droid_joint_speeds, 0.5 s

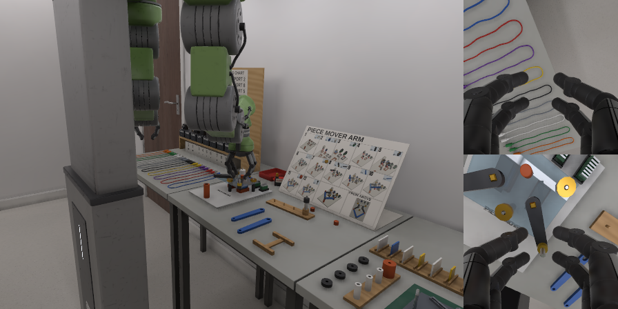R joints -42 -2 59 43 137 123 -126, 423 115 102, 0 0 -100, 58 -81 0, 30, tips 18 -23 147, 18 23 147, -18 23 147, -18 -23 147. L joints 66 -20 72 66 107 163 16, 236 550 194, 0 0 -100, -91 42 0, 30, tips 18 23 147, 18 -23 147, -18 -23 146, -18 23 147. Torso joints 764. Base. Camera -314 -778 480, 59 76 -25, 79 -61 2

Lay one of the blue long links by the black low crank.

[0.00, 0.01, -0.01, 0.00, 0.00, 0.00, 0.00, 0.00, 0.000, -0.101, 0.001, 0.000, 0.103, 0.000, 0.000, 0.102, 0.000, 0.000, -0.103, 0.000, 0.00, 0.00, 0.00, 0.00, 0.00, 0.00, 0.00, 0.77, 0.000, 0.000, 0.000, 0.000, 0.000, 0.000, 0.000, 0.000, 0.000, 0.000, 0.000, 0.000, 0.000, 0.000, 0.000, 0.000]
